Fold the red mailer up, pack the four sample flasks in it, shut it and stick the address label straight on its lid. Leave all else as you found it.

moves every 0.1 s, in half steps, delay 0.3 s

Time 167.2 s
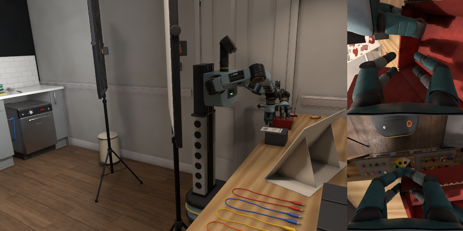C515 R659636691500600499563501578000t519493630i519504630m481509628r481488629e617543639 L683627685479560423514580558035t518525631i519474631m481474631r481526631e670594800

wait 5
L500500500
hold
hold
hold
L498502501
L498510501
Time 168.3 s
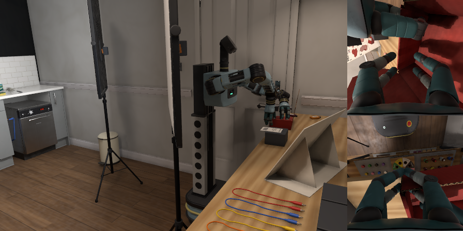C515 R659636691500600499563501578000t519493630i519504630m481509628r481488629e617543639 L683627685480560423514580558035t518525631i519474631m481474631r481526631e670594800

L498518501
L498522499
L498520499
L498520499
L498518499i500504499
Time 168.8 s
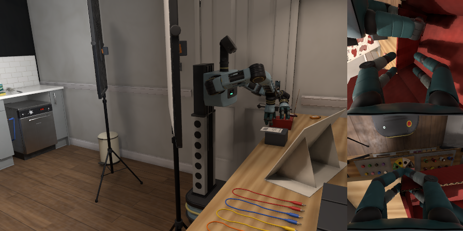C515 R659636691500600499563501578000t519493630i519504630m481509628r481488629e617543639 L683629685480560423514580558035t518525631i519474631m481474631r481526631e670595800

Li500507499
Li500509499
Li500512499m500504500
L497512497i500513499
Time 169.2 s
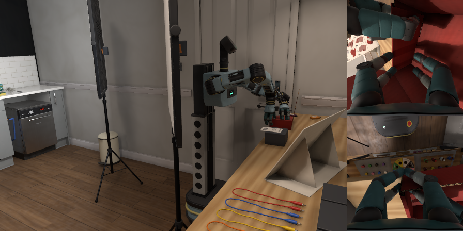C515 R659636691500600499563501578000t519493630i519504630m481509628r481488629e617543639 L683631685479559422514581557041t518525631i519468631m481472631r481526631e670596799

Li500515499m500505500
Li500516499m500506500
Li500517498
Li500519498m500507499
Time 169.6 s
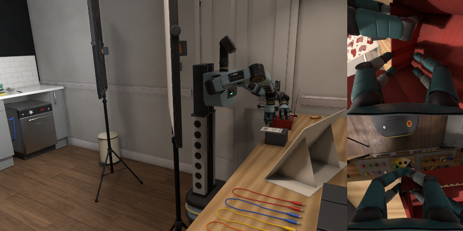C515 R659636691500600499563501578000t519493630i519504630m481509628r481488629e617543639 L683631685479559422514581557042t518525631i519467631m481471631r481526631e669596800

Li500520498m500507499
Li500521497
Li500522497m500507499
L499514498i500522496m500507498
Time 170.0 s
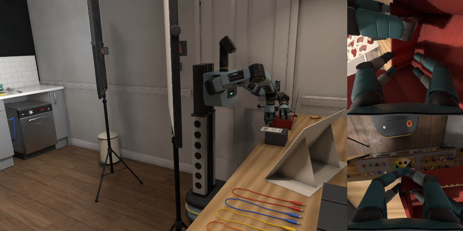C515 R659636691500600499563501578000t519493630i519504630m481509628r481488629e617543639 L683631685479558421514581557041t518525631i519468632m481472632r481526631e669596800

L500516500i500523496m500507498
L501518502i500524495m500507498
L501518502i500525495m500504499
L501518502i500526494m500498500
L501518504i500527494m500496501
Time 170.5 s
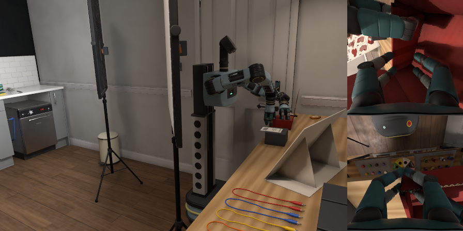C515 R659636691500600499563501578000t519493630i519504630m481509628r481488629e617543639 L683631685479558421513581557040t518525631i519469632m481477630r481526631e669596800

Li500526493m500496501
L499518502i500528493m500497501
Li500529492
L498518501i500530491
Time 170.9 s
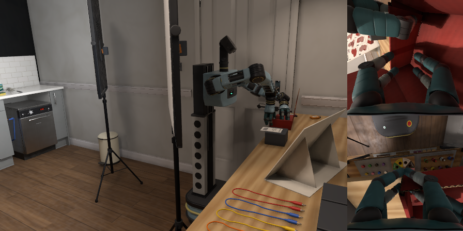C515 R659636691500600499563501578000t519493630i519504630m481509628r481488629e617543639 L684632686479558421513582556039t518525631i519470632m481477630r481526631e669596800

L498518499i500531490
Li500532490
L498518499i500534489
L498520499i500535488
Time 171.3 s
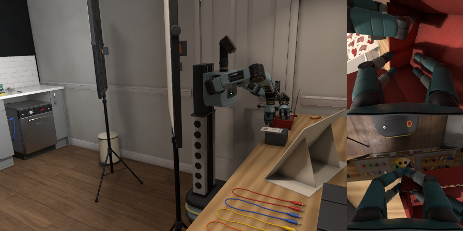C515 R659636691500600499563501578000t519493630i519504630m481509628r481488629e617543639 L684632686479558421513582556041t518525631i519468632m481475631r481526631e669596800

Li500536488
Li500537487
Li500538486
Li500539485
Li500540484
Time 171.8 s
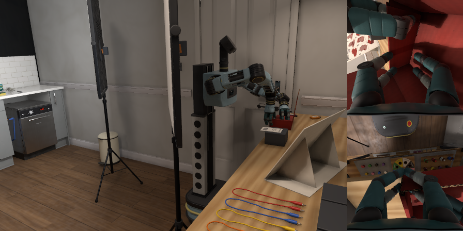C515 R659636691500600499563501578000t519493630i519504630m481509628r481488629e617543639 L684632686479557421513582556041t518525631i519468632m481475631r481526631e669596800

Li500540484
Li500541483
Rt500512494i500480489m500486494r500516493 Li500541483
Rt500520488i500470478m500475485r500527484 Li500542482
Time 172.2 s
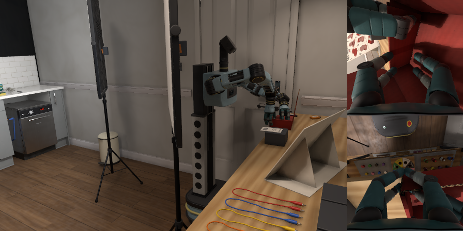C515 R659636691500600499563501578000t519493630i519504630m481509629r481488629e617543639 L684632686479557421513582556040t518525631i519469632m481475631r481526631e669596800

R500504500t500524484i500464471m500469478r500533478 Li500542482
R501504502 Li500542482
R501504502 Li500542482
R501504502
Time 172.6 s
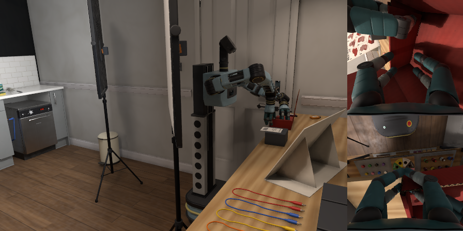C515 R659636691500600499563501578000t519494630i519504630m481509629r481489629e617543639 L684632686479557421513582555039t518525631i519470631m481475631r481526631e669596800

hold
hold
R501504502
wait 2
R500502500t500521487i500466473m500471481r500531480
R499502498t500511493i500480486m500482490r500520490
R499500496t500496500i500502498m500499500r500502500
Rt500488502i500514501m500509503r500493503
R499500496m500509503r500492503
R499500496m500509502r500492502
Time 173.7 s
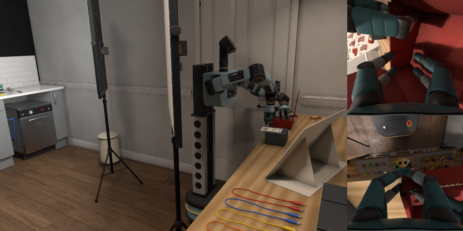C515 R659636691500600499563501578000t519493629i519504630m481509629r481489629e617544639 L684632686479557420513582555039t518525631i519470631m481475631r481526631e669596800

Ri500506501m500504501r500496501
Ri500504500m500501500r500499500
hold
hold
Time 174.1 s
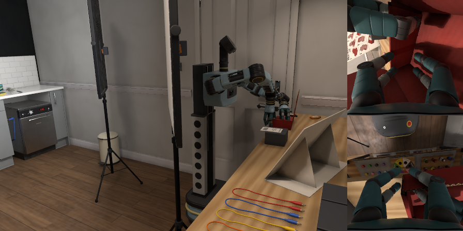C515 R659636691500600499563501578018t519482631i519517631m481519631r481481632e617544638 L684632686479557420513582555039t518525631i519470631m481475631r481526631e669596800

hold
hold
R501502498
hold
hold
R501502498i500499500
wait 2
L498524501
L498526501
L498528501
L498528501
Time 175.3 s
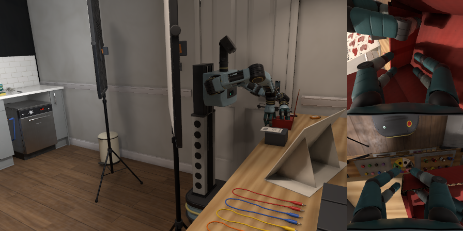C515 R659636691500600499562500578020t519482631i519518631m481519631r481481631e617544638 L684632686479557421513582555039t518525631i519470631m481475631r481526631e669596800

L498528501
L498528501
L498528501
Ri500500501
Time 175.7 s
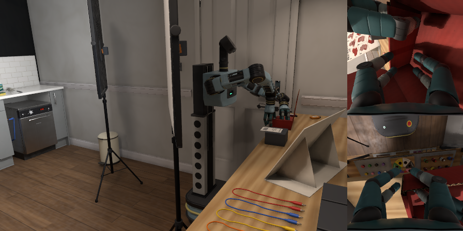C515 R659636691500600499563500578020t519482631i519518631m481519631r481481631e617544638 L684632686479557420513582555040t518525631i519469631m481475631r481526631e669596800

L498528501
hold
L498528499
L498528499
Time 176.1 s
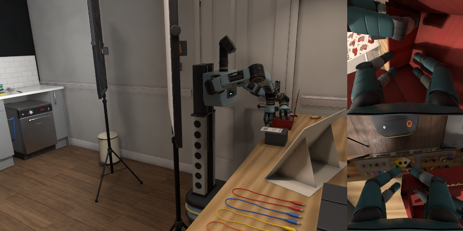C515 R659636691500600499563500578020t519482631i519518631m481519631r481481631e617544638 L684633686479556420513583555042t518525631i519468631m481475631r481526631e669596800

hold
Ri500499499
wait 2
Rt500505500i500494500m500494500r500506500
Ri500495500
Rt500505500i500495500m500494500r500506500
Rt500506500i500495500m500494500r500506500
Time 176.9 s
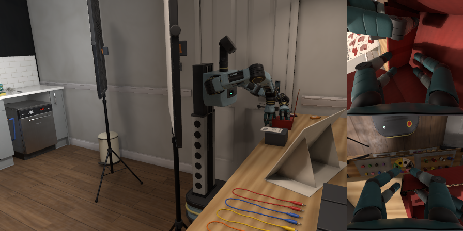C515 R659636691500600499563500578018t519482631i519517631m481518631r481482631e617544638 L684633686479556420512583555043t518525631i519466631m481475631r481526631e668596800

Rt500505500i500495500m500494500r500506500
Rt500506500i500495500m500499500r500501500
Rt500506500i500495500r500501499
Rt500501500i500499500m500496499r500504499
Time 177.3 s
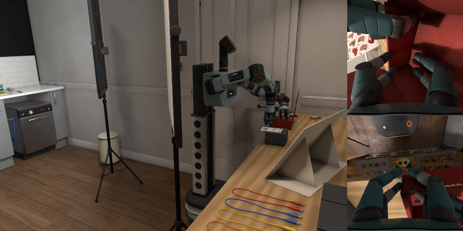C515 R659636691500600499563500578005t519489631i519511631m481512632r481488632e617544638 L684633686479556420512583555043t518525631i519466631m481475631r481526631e668597800

Rt500504498i500493497m500489496r500511496
Rt500509494i500485491m500481491r500519491
Rt500515491i500477486m500473485r500527485
R501502496i500477486m500473484r500527484
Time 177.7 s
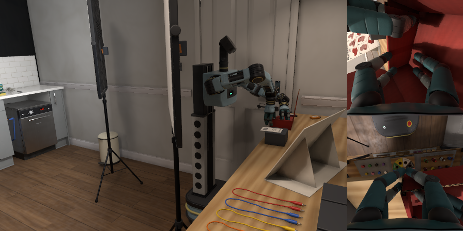C515 R659636691500600499563501578000t519494631i519508631m481511632r481489632e617544638 L684633686479556420512583555043t518525631i519466631m481475631r481526631e668597800

R501504496i500478487m500473485
R501506496r500527485
R501508496
R501510496
hold
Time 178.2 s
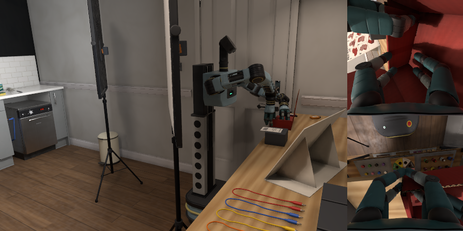C515 R659636690500600499562500578000t519495630i519506630m481510631r481490631e617544638 L684633686479556420512583555043t518525631i519466631m481475631r481526631e668597800

hold
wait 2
Rt500511494i500481489m500476487r500523487 L501506504t500509500i500539486m500491500r500509500
Rt500510495i500484491m500479489r500521489 L503488510
Rt500508496i500485493m500480491r500519491 L504472520i500538486
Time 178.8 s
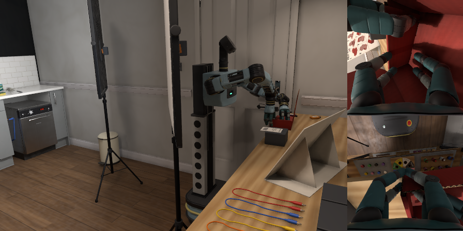C515 R659637690501600499562500578000t519495630i519506630m481510631r481490631e617544638 L684633686479556420512583555043t518525631i519466631m481475631r481526631e668597800

Ri500487493m500481491r500518492 L506460534506502492500
R499508498t500507497i500487494m500482492r500517493 L507448544503504491500i500494502r500501500
R499510498i500488494m500483493r500516493 L504448555501506491500i500472509
R499512498t500507497 L504452561500506492500i500468510
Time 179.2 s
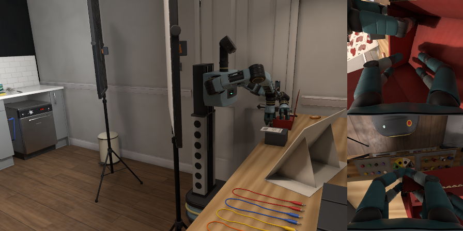C515 R659637690501600499562500578000t519495630i519506630m481510631r481491631e617544638 L685631688479559422513581558022t518534631i519495623m481467631r481533631e669595801

R499514498t500507497i500489494m500484493r500516493 L506456567499508490500i500477505
Rr500515493 L511456570499514484500
R499516498t500506497i500489495 L516456573497518478500
L520458573496522474500
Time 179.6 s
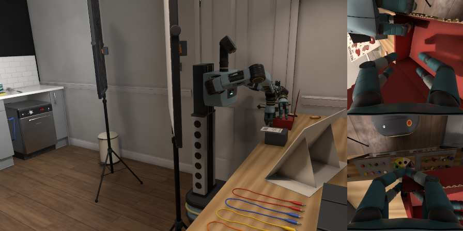C515 R660637690501600499563500578000t519495630i519506630m481510631r481490631e617544638 L686622698481561423519580558044t518534631i519474630m481466631r481534631e667586809

R499516498m500485494 L523460575496522474500
L527462575498522471500
R497516497 L531464574498524471500
Ri500490495 L534468569497524470500
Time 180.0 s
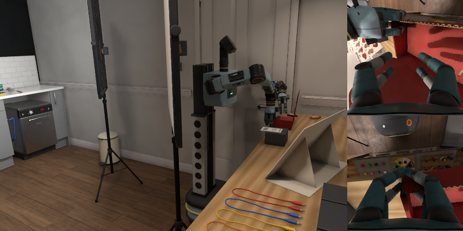C515 R660637690501600499563500578000t519495630i519506630m481510631r481490631e617544639 L689615710481562424534577554052t518534631i519466631m481466631r481534631e663573817

L533470561495524470500
Rr500515494 L535474554497524470500
L535474548496524468500
L539476545496524468500
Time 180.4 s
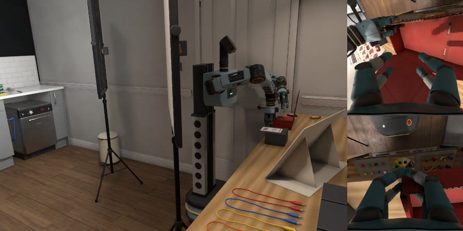C515 R660638690501600499563500578000t519495630i519506630m481510631r481490631e617544639 L694609722482564425554570547052t518534631i519466631m481466631r481534631e659558821

L541476544496524468500
L541478540497524470500
L540478536497524470500
L537480533496524468500
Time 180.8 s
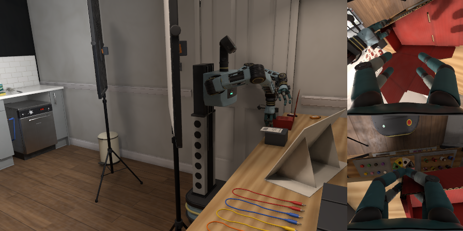C515 R660638690501600499562500578000t519495630i519506630m481510631r481490631e617544639 L700605731483565426572560536052t518534631i519466631m481466631r481534631e656553823

L534484529496524468500
L530488522496524468500
L525490513497522470500
L520492504497522470500
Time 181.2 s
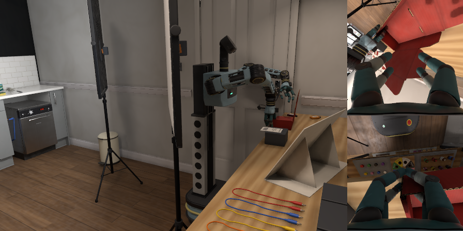C515 R660638690501600499562500578000t519495630i519506630m481510631r481490631e617544639 L707601737485566426586546523052t518534631i519466631m481466631r481534631e655554823

L514496498497522470500
L512498492497522470500
L513500488497522470500
L516500485498522471500
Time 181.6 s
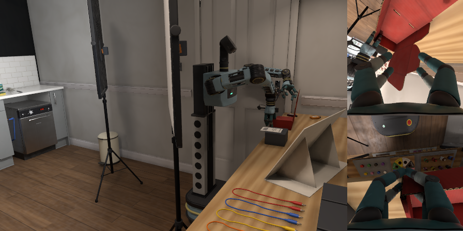C515 R660638690501600499562500578000t519495630i519506630m481510631r481490631e617544639 L712599740487567427596528509052t518534631i519466631m481466631r481534631e656556822

L518500482498520471500
L519500482498520473500
L519500480496518474500
L518504478497516478500
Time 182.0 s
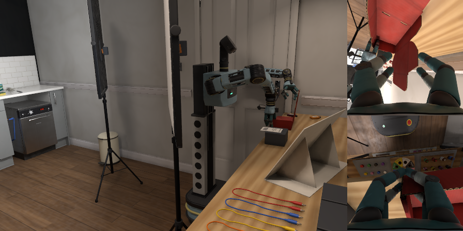C515 R660638690501600499562500578000t519495630i519506630m481510631r481490631e617544639 L715599738489568427599511495052t518534631i519466631m481466631r481534631e659559821

L515508474498514480500
L509520468498510486500
L500532460498508488500
L492544452
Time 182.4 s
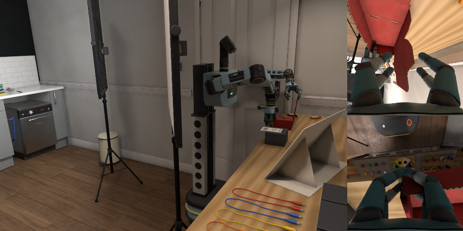C515 R660638690501600499562500578000t519495630i519506630m481510631r481490631e617544639 L717600735490568427599499486052t518534631i519466631m481466631r481534631e661563820

L487548452500504494500
L489536466
L494520481
hold
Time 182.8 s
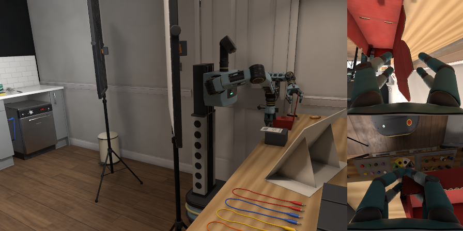C515 R660638690501600499562500578000t519495630i519506630m481510631r481490631e617544639 L718605728491568427598493481052t518534631i519466631m481466631r481534631e664569817

hold
hold
L501498496500502500500t500495500i500505500m500505500r500495500
L505498494500504500500
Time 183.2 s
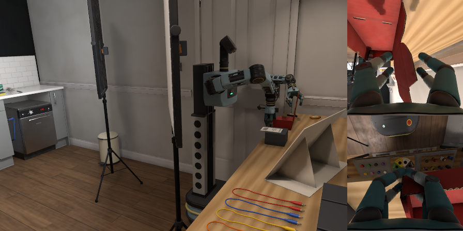C515 R660638690501600499562500578000t519495630i519506630m481510631r481490631e617544639 L717609725491568427598491481052t518534631i519466631m481466631r481534631e665572816

L506498492500506500500i500505500m500505500
L506500494500506500500t500496500i500505500m500505500r500495500
L505500494t500496500i500505500m500505500r500495500
Lt500496500i500505500m500505500
Lt500496500i500505500m500505500r500495500
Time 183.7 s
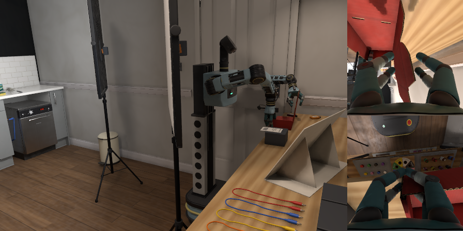C515 R660638690501600499562500578000t519495630i519506630m481510631r481490631e617544639 L718609724490568427597492478043t518529631i519471631m481471631r481530631e666574815

Lt500496500i500505500m500505500r500495500
Lt500496500i500505500m500505500
Lt500496500i500505500m500505500r500496500
Lt500496500i500505500m500505500r500496500
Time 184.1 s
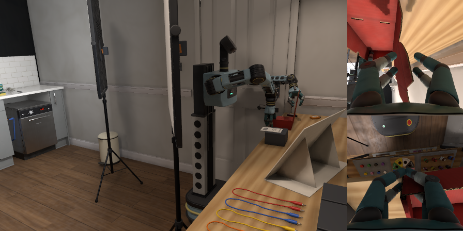C515 R660638690501600499562500578000t519495630i519506630m481510631r481490631e617544639 L718609724489568427597492477031t518524631i519477631m481477631r481523631e667575813

Lt500496500i500505500m500505500r500496500
L496498501499500498500t500496500i500505500m500505500r500496500
L494498502496500495500t500496500i500505500m500505500r500496500
L489498504495500489500t500496500i500505500m500505500r500496500
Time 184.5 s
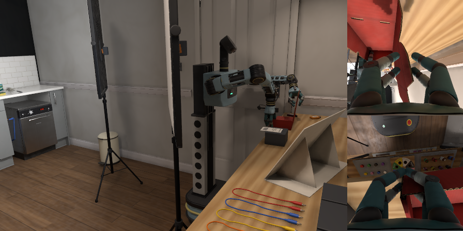C515 R660638690501600499562500578000t519495630i519506630m481510631r481490631e617544639 L718609724489568427597492477020t518519631i519483631m481483631r481519631e667575813

L485500507493502485500t500496500i500505500m500505500r500496500
L483500507490502482500t500496500i500505500m500505500r500496500
L481500508490502480500t500496500i500505500m500505500r500501500
L481500508490502480500t500496500i500505500m500505500r500501500
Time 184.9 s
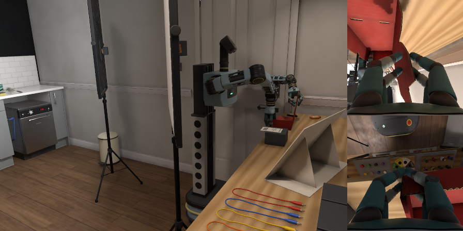C515 R660638690501600499562500578000t519495630i519506630m481510631r481490631e617544639 L717609724491567426597487477011t518515631i519488631m481487631r481515631e666574815

L480500508490502480500t500501500i500505500m500505500
L481500508490502482500t500496498i500507496m500507496r500489496
L483500507491500484500t500489494i500516490m500516490r500478490
L485500507491500486500t500482491i500524484m500523484r500469484
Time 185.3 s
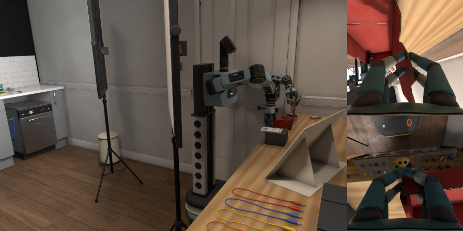C515 R660638690501600499562500578000t519495630i519506630m481510631r481490631e617544639 L715609726498563422594475477002t518511631i519493631m481493631r481516631e661565820

Lr500473486
Lm500520487
hold
hold
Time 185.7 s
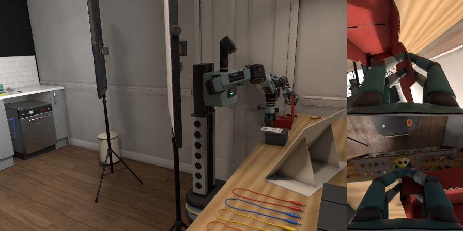C515 R660638690501600499562500578000t519495630i519506630m481510631r481490631e617544639 L712609727503558419591465479000t518509629i519495630m481498628r481511630e657556822

hold
Rt500509496i500486493m500481492r500519492
Rt500517490i500475483m500470482r500530482
R498512499t500523485i500466474m500461472r500539472
R498514499t500523484i500466473m500461471r500539471
R498516499
R497516497t500522485
R497518497 L500500500
R497520497
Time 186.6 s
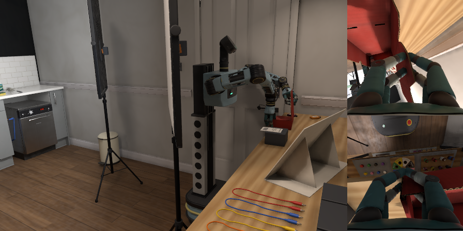C515 R660638690501600499562500578000t519496629i519505630m481509631r481490631e617545639 L712609727503558419591465479000t518509629i519495630m481498628r481511630e657556822

R497522497
R497524497
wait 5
L505492503504500507500t500492497i500512494m500510495r500486494
L511484509509500514500t500499500i500499500m500501500r500501500
L516468531509500514500t500502500i500498500m500498500r500502500
